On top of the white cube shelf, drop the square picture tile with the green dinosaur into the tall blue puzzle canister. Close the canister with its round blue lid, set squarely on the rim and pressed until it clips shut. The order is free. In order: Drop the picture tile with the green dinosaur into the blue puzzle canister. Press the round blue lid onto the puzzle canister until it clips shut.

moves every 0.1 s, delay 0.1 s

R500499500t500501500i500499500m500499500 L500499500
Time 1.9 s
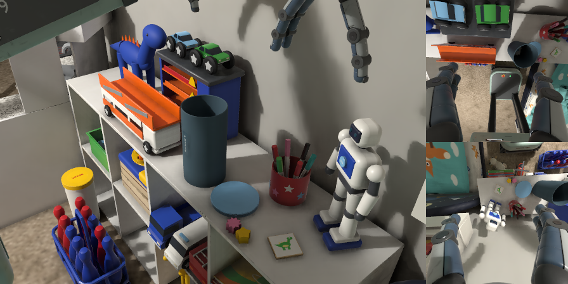C535 R537556383500600501438499579126t500425646i512574647m488574647e516502372 L476560477501600500562499422126t500575645i512426647m488426647e457505462

R499505500500501500500t500503501i500498501m500498501 L499499500
R498515501500502500500t500509503i500493502m500493502 L499499501
R498530502500505500500t500503501i500498501m500498501 L498499502
R498545503500507500500t500513504i500490503m500490503 L497499504
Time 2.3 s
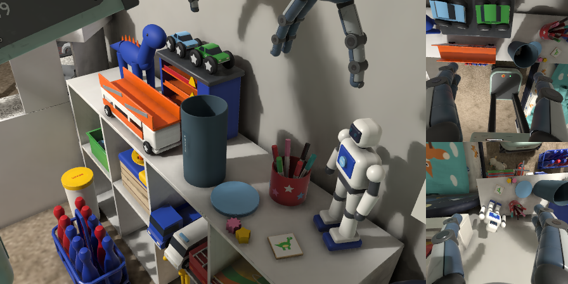C535 R537559383500600501440499580123t500430647i512570648m488570648e516504372 L476560477501600500562499422126t500575645i512426647m488426647e457505462

R499556504500509500500t500500498i500499499m500499499 L495499506
R498562504500510500500t500500498i500498498m500498498 L494499508
R498564503501511500500t500501499i500503499m500503499 L493499509
R496565502501511500500t500510501i500493501m500493501 L493500510
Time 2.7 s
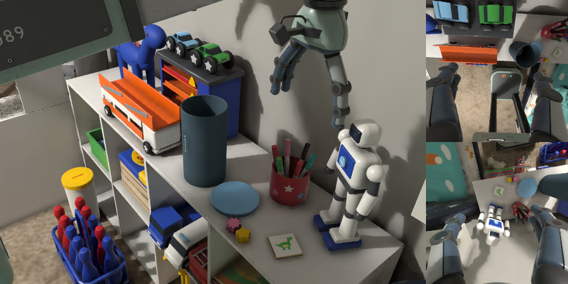C535 R537578384500600501448499586116t500433647i512566648m488566648e515519373 L475560479501600500562499422126t500575645i512426647m488426647e456505464

R496566503500511500500t500503499i500496499m500496499 L492500511
R496567504500510500500t500502498i500492499m500492499 L492499513
R497568505500510499500t500505498i500493498m500493498 L491499514
R498567505501510499500t500502500i500499500m500499500 L491499513
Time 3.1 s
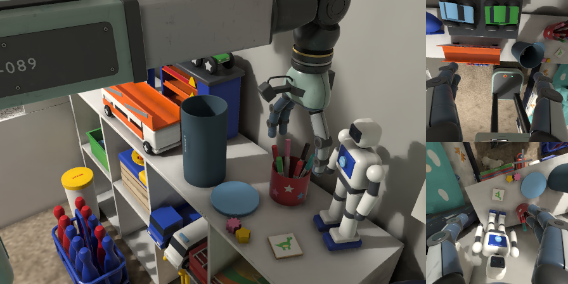C535 R536602385499600501460499592105t500438646i512560647m488560647e514538374 L472561483501600500562499422126t500575645i512426647m488426647e454505467

R498567504500511500500t500513501i500492501m500492501 L491499512
R497566503500511500500t500505500i500496500m500496500 L491499512
R498566503500510500500t500505500i500499500m500499500 L491499511
R500564503501508499500t500506500i500493500m500493500 L492499510
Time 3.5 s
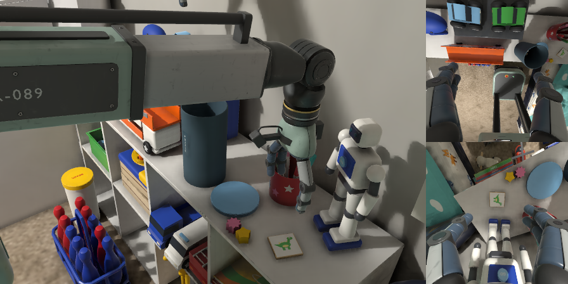C535 R535625387500600501472499596088t500448646i512553647m488553647e513557375 L469560487501600500562499422126t500575645i512426647m488426647e451505471

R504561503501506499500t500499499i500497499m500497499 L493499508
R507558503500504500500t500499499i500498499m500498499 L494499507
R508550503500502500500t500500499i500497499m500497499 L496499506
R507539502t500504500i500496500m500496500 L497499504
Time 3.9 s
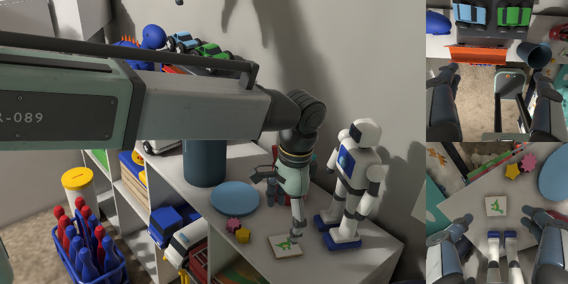C535 R536646388500600501479499598085t500448646i512551647m488551647e515575376 L467560490501600500562499422126t500575645i512426647m488426647e449505473

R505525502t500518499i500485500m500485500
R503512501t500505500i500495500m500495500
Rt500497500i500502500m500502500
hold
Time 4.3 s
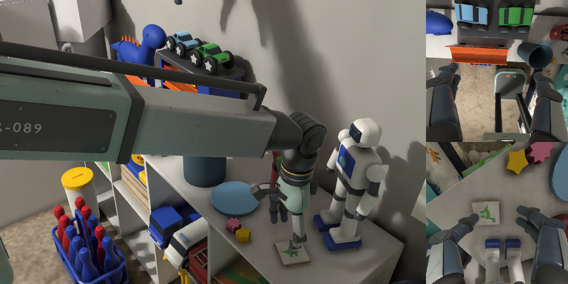C535 R538655389500600501479499598066t500459645i512541647m488541647e517585377 L466560491501600500562499422126t500575645i512426647m488426647e449505474

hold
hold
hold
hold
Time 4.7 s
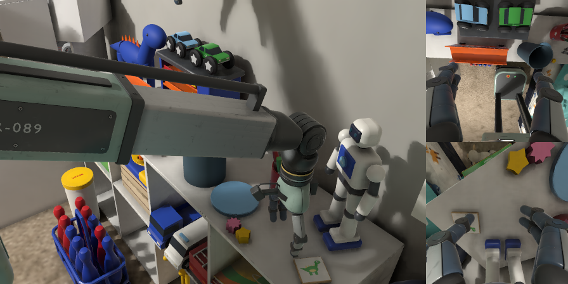C535 R538655389500600501479499598079t500451646i512547647m488547647e517585377 L466560491501600500562499422126t500575645i512426647m488426647e449505474

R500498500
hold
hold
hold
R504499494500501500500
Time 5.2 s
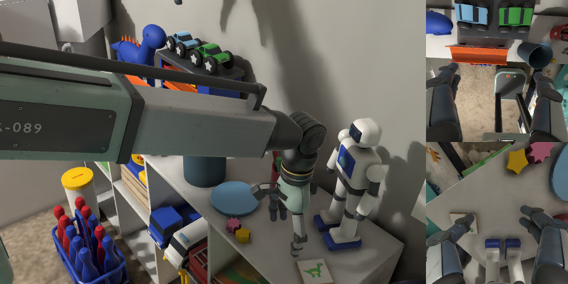C535 R538655389500600501479499598080t500451646i512548647m488548647e517585377 L466560491501600500562499422126t500575645i512426647m488426647e449505474

R509499487500502500500
R516499477500503500500
R521499470500503500500
R524500466500504500500
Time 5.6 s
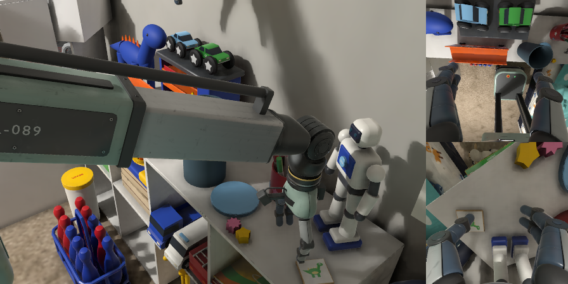C535 R542655384500600501481499598080t500451646i512548647m488548647e520585374 L466560491501600500562499422126t500575645i512426647m488426647e449505474

R524500465500504500500
R520500470
R516500478500502500500
R509500488
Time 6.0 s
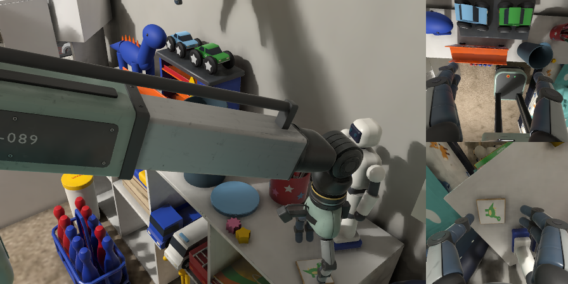C535 R549655373500600502485498599080t500451646i512548647m488548647e527585365 L466560491501600500562499422126t500575645i512426647m488426647e449505474

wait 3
R500499500
hold
R500502500
R499506500
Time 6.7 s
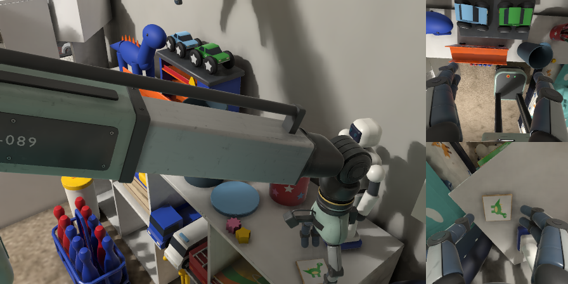C535 R551655371500600502486498599080t500451646i512548647m488548647e529586363 L466560491501600500562499422126t500575645i512426647m488426647e449505474

R499511500500501500500
R500514500
R500514500t500504500i500498500m500498500
R500514500t500512499i500491500m500491500
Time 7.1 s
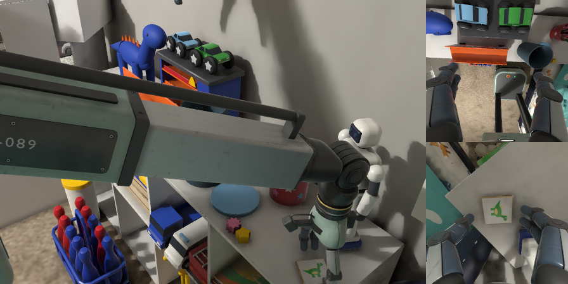C535 R551659371500600502486498599080t500451646i512548647m488548647e529588363 L466560491501600500562499422126t500575645i512426647m488426647e449505474

R500511500t500505500i500496500m500496500
Rt500513499i500489500m500489500
Rt500495500i500502500m500502500 L500499500
Ri500503500m500503500
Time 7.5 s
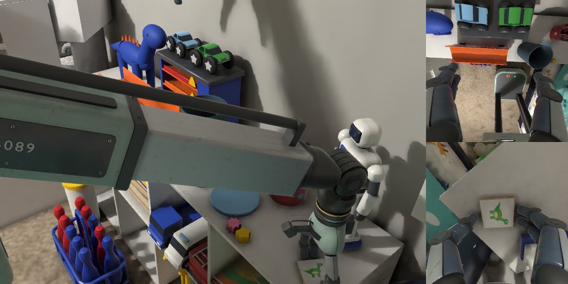C535 R551662371500600502487498599068t500458645i512543647m488543647e530591363 L466560491501600500562499422126t500575645i512426647m488426647e449505474

Rt500491500i500505500m500505500
Rt500492500i500505500m500505500
Rt500503500i500496500m500496500
hold
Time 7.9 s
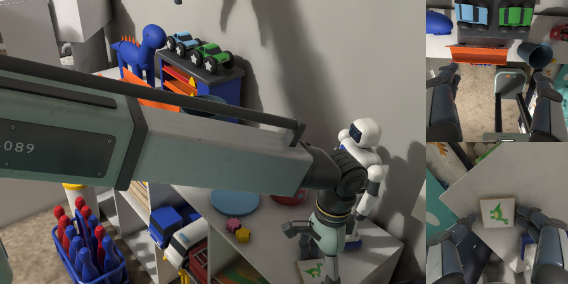C535 R551662371500600502487498599072t500454645i512543646m488543646e530591363 L466560491501600500562499422126t500575645i512426647m488426647e449505474

Ri500495500
Rt500506500i500495500m500495500
Ri500495500m500495500
Rt500506500i500495500
R499502500i500500501m500500501
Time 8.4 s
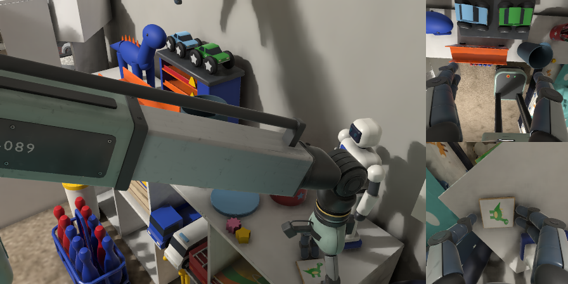C535 R551662371500600502487498599066t500457645i512540646m488540646e530591363 L466560491501600500562499422126t500575645i512426647m488426647e449505474

Rt500505500
R499501500t500505500i500501500m500501500
Rt500505500
R499501500t500505500
R499500500
Rt500505500
R499499500t500505500
hold
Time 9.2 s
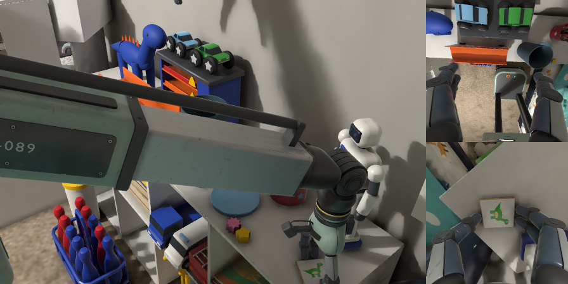C535 R551662371500600501487499599060t500464645i512540646m488541646e530591363 L466560491501600500562499422126t500575645i512426647m488426647e449505474

R499498500t500505500
Rt500505500
R499498500i500496500m500496500
R499498500t500504499i500494500m500495500
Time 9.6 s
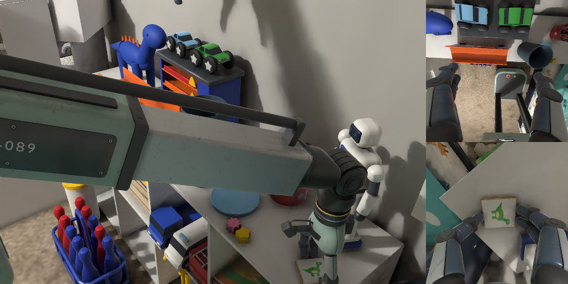C535 R551661371500600501487499599056t500468645i512541646m488541646e529591363 L466560491501600500562499422126t500575645i512426647m488426647e449505474

Rt500504499i500493500m500493500
R499498500t500504499i500494500
Rt500504500i500495500m500495500
R500499500t500505500i500495500m500495500
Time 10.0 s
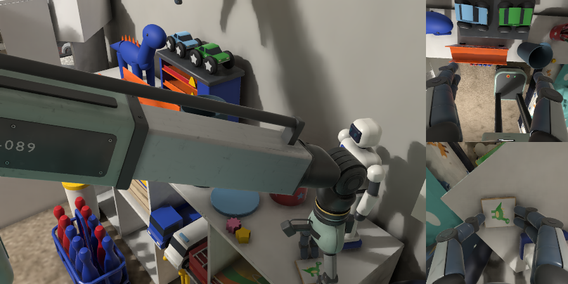C535 R551661371500600502487498599048t500472645i512536646m488536646e529590363 L466560491501600500562499422126t500575645i512426647m488426647e449505474

R500499500t500506499i500494499m500494499
R501497499t500507499i500493499m500493499
R501491499t500507498i500493499m500493499
R501483499t500508498i500492499m500492499
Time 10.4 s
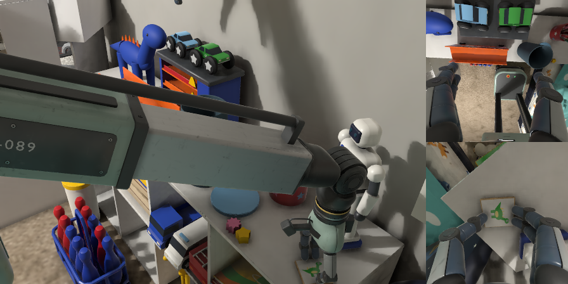C535 R551661371500600502487498599041t500475645i512533646m488533646e529590363 L466560491501600500562499422126t500575645i512426647m488426647e449505474

R501471500t500509498
R501462500t500510497i500492499m500492499
R500462500t500511497i500491499m500491499
R500469500t500512496i500490498m500490498
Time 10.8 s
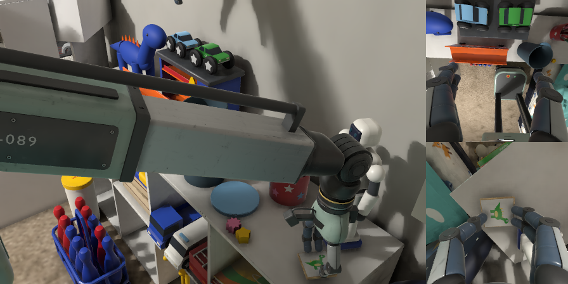C535 R551653371500600502487498599041t500475645i512532646m488532646e529583362 L466560491501600500562499422126t500575645i512426647m488426647e449505474

R499482500
R500491500t500514496i500489498m500489498
Rt500515495i500488497
Rt500516494m500488497
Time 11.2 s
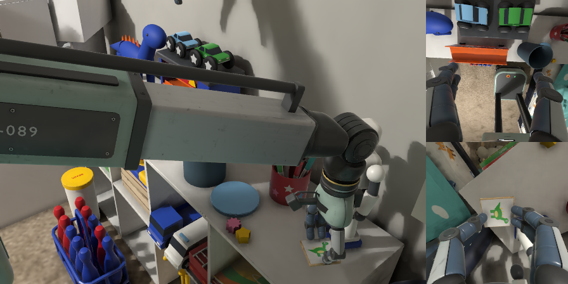C535 R551645371500600502487498599040t500475645i512532647m488532647e529577362 L466560491501600500562499422126t500575645i512426647m488426647e449505474

hold
Rt500518494i500486497m500486497
R497497504
R492492510500498499500t500519493i500485496m500485496
R485484521501494498500
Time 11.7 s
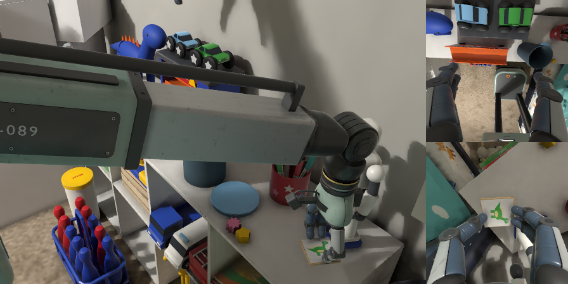C535 R551644371500600502487498599040t500475645i512532647m488532647e529576362 L466560491501600500562499422126t500575645i512426647m488426647e449505474

R477476532501491498500t500521492i500483496m500483496
R471469541501489498500
R467465546501487498500t500522491i500482495m500482495
R465463548502487498500
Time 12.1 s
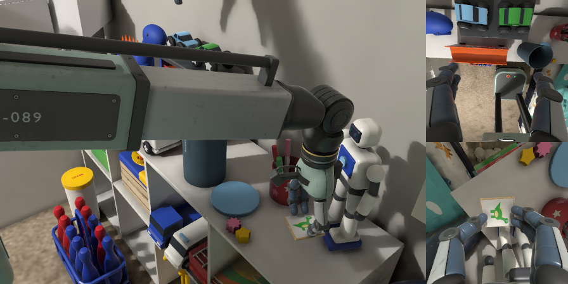C535 R543636382502600503476498597040t500475645i512532647m488532647e521570369 L466560491501600500562499422126t500575645i512426647m488426647e449505474

R465463549502487498500t500524490i500481495m500481495
R465464549502487498500
R465465549502487498500
R466465548502487497500
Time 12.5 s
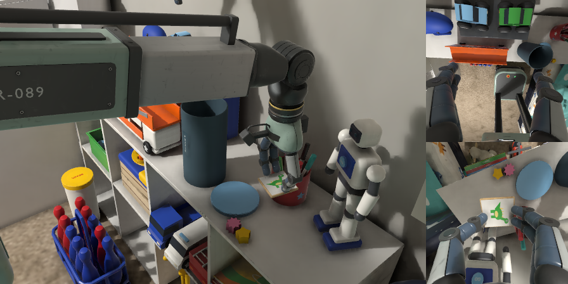C535 R531624399505600505461497592040t500475645i512532647m488532647e509560381 L466560491501600500562499422126t500575645i512426647m488426647e449505474

R467464547502487497500
R467465546502486497500
R466466546502485498500
R465471548502483498500
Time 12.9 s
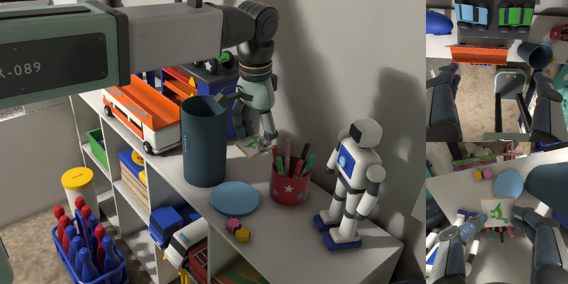C535 R519612415507599508447497585040t500475645i512532647m488532647e497550393 L466560491501600500562499422126t500575645i512426647m488426647e449505474

R464474549503482497500
R464480549503480497500
R466484547503479496500
R468488545503479496500
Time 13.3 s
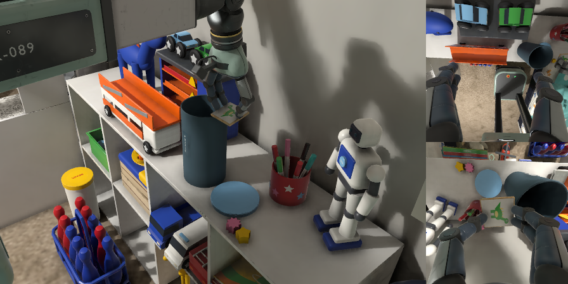C535 R507604432508599512430497571040t500475645i512532647m488532647e486543404 L466560491501600500562499422126t500575645i512426647m488426647e449505474

R470491543503479496500
R474494537503482497500
R480497529502485497500
R487498519501490498500
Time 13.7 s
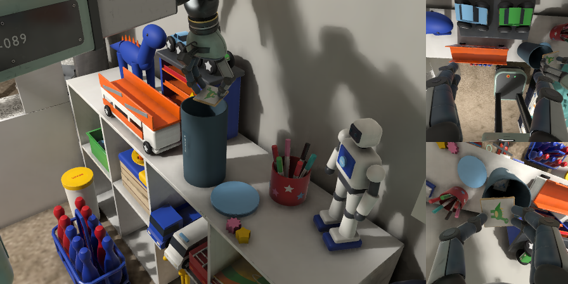C535 R497601446509598517415499553040t500475645i512532647m488532647e477541414 L466560491501600500562499422126t500575645i512426647m488426647e449505474

R493499510
R498499504501498500500
hold
hold
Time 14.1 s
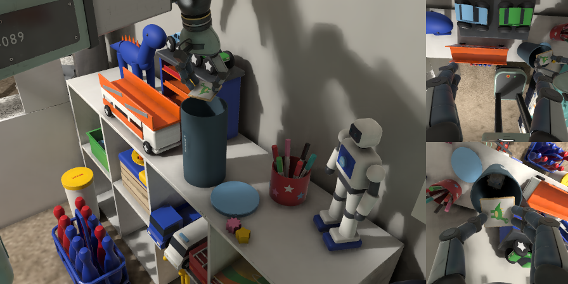C535 R494601450509598519412500547040t500475645i512532647m488532647e474541418 L466560491501600500562499422126t500575645i512426647m488426647e449505474

R500499499
hold
hold
R500506499
R499514498
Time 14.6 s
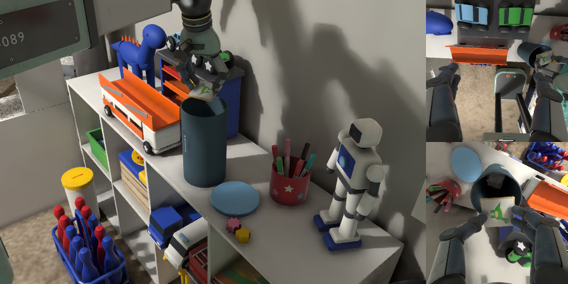C535 R494601450509598519412499547040t500475645i512532647m488532647e474541417 L466560491501600500562499422126t500575645i512426647m488426647e449505474

R499519497
R499519497i500480495
R499513497t500516494i500486497m500486497
Rt500500499i500496499m500496499
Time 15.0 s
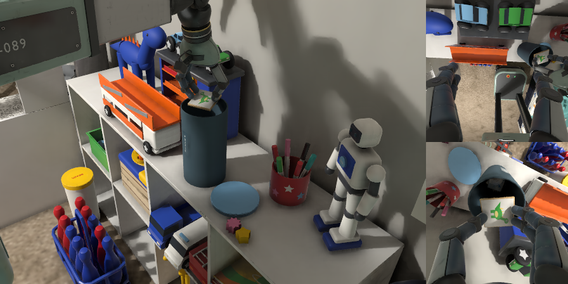C535 R494607449509598519412499547040t500475645i512532647m488532647e474545417 L466560491501600500562499422126t500575645i512426647m488426647e449505474

R500501499t500489501i500504500m500503500
Rt500487501i500505500m500505500
Rt500487500
Rt500494500
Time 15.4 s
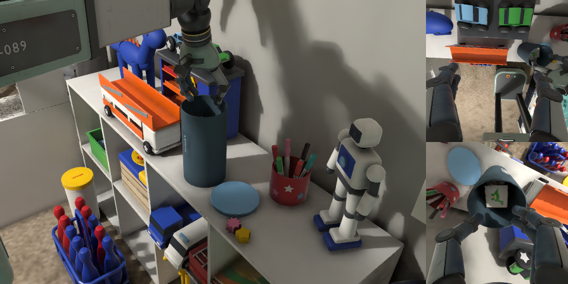C535 R494608449509598519412499547052t500465646i512535647m488535646e474547416 L466560491501600500562499422126t500575645i512426647m488426647e449505474

Rt500499500i500501500m500501500
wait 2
R502492497500499500500t500499500i500501500m500501500
R505486492500498500500t500494500i500506500m500506500
R514484479500493500500t500490500i500510500m500510500
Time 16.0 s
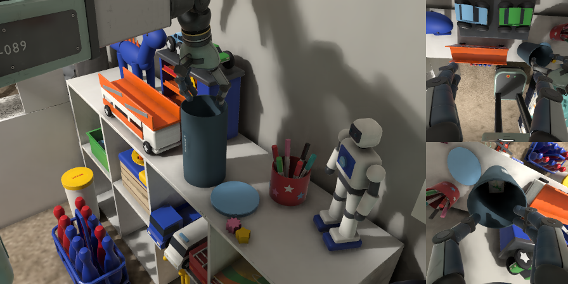C535 R494608448509598519411499546057t500462646i512536647m488537646e474547416 L466560491501600500562499422126t500575645i512426647m488426647e449505474

R523489467500489501500t500495500i500505500m500505500
R532495456500485501500t500486500i500514500m500514500
R536501451500483501500t500495500i500506500m500506500
R534513453500483501500t500484500i500516500m500516500
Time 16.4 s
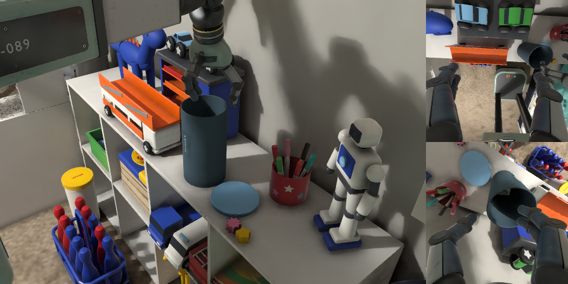C535 R501604439507598520407499537074t500454646i512545647m488545647e481543408 L466560491501600500562499422126t500575645i512426647m488426647e449505474

R530527459500485501500t500495500i500505500m500505500
R521543471500489500500t500485500i500515500m500515500
R513553483500492500500t500497500i500503500m500503500
R506559493t500486499i500514499m500514499
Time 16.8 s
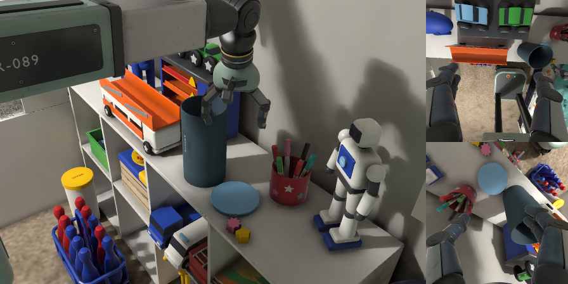C535 R512612425501598521402497519099t500441646i512557647m488557647e492550396 L466560491501600500562499422126t500575645i512426647m488426647e449505474

R503561498500497500500t500496499i500503499m500503499
R500560501t500489499i500511499m500511499
R498559501t500498500i500503500m500503500
R497557501t500494500i500507500m500507500
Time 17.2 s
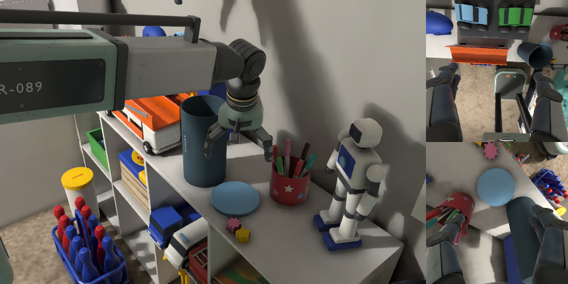C535 R513633424500598521401497514119t500431645i512567647m488567647e494567395 L466560491501600500562499422126t500575645i512426647m488426647e449505474

R497553501
R498544501
R498533501
R499519500
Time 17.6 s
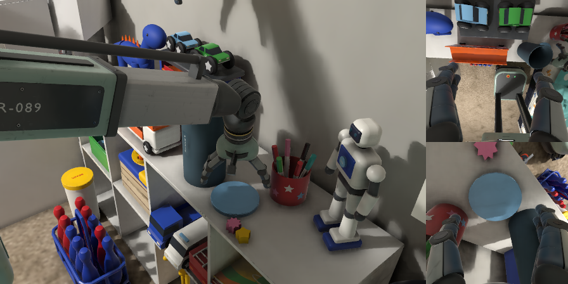C535 R513651424500598521401497514126t500425645i512574647m488574646e494583396 L466560491501600500562499422126t500575645i512426647m488426647e449505474

R499508500
hold
hold
R503505501500499500500
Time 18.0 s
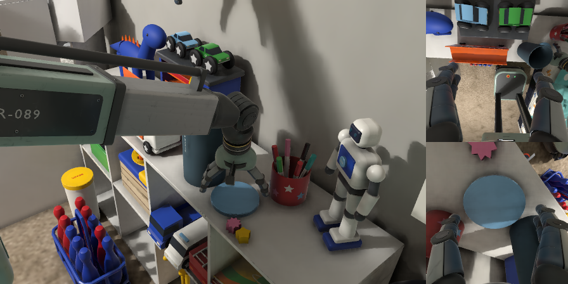C535 R512656424500598521401497514126t500425645i512574647m488574646e494587396 L466560491501600500562499422126t500575645i512426647m488426647e449505474

R505510502
R505515502
R503515501
R501511500
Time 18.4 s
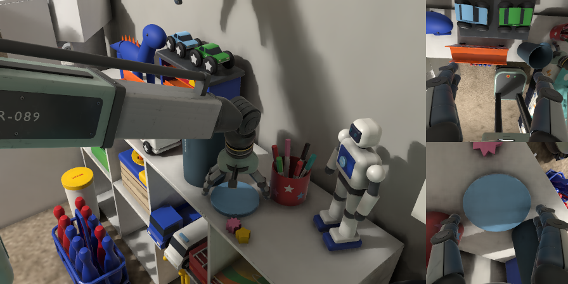C535 R514660425500598521401497513126t500425645i512574647m488574647e496590397 L466560491501600500562499422126t500575645i512426647m488426647e449505474

hold
hold
hold
Rt500506500i500494500m500494500
Rt500508501i500497501m500497501
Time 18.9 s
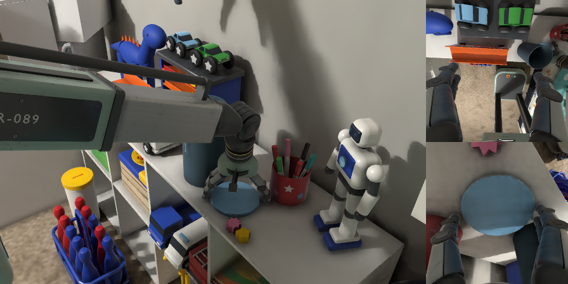C535 R514662425500598521401498513126t500425645i512574647m488574647e496592397 L466560491501600500562499422126t500575645i512426647m488426647e449505474

Rt500507503i500495502m500495502
Rt500512504i500490503m500493502
R500500500t500513504i500489503m500490502
R500496500t500513503
